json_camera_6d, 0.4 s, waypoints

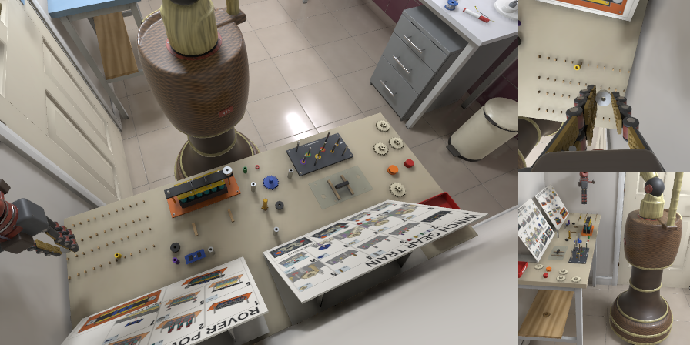R -453 169 624, -2 48 87, -82 49 -29, 23. Base. Camera 774, 2 -48 -88
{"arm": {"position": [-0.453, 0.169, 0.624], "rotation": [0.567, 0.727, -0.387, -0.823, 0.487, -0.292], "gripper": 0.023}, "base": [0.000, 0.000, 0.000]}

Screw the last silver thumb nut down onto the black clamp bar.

{"arm": {"position": [-0.382, 0.115, 0.649], "rotation": [0.981, 0.177, -0.075, -0.191, 0.863, -0.468], "gripper": 0.000}, "base": [0.000, 0.000, 0.000]}
